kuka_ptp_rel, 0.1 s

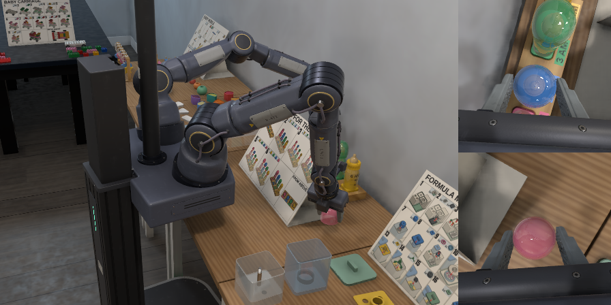R joints 46 43 12 118 3 -4 -73, 415 -327 74, 39 19 -90, 44 -90 0, 56. L joints -2 78 21 43 -17 59 -73, 656 -17 147, 2 -44 -90, -100 -4 0, 56. Torso joints 594. Base. Camera -496 -1265 954, 44 76 -47, 87 -49 3

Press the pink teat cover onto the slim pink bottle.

R: GRIP(47.0)
L: PTP_REL {A1 0.01, A2 -0.17, A3 0.01, A4 0.07, A5 0.02, A6 0.11, A7 0.02}
L: GRIP(46.5)
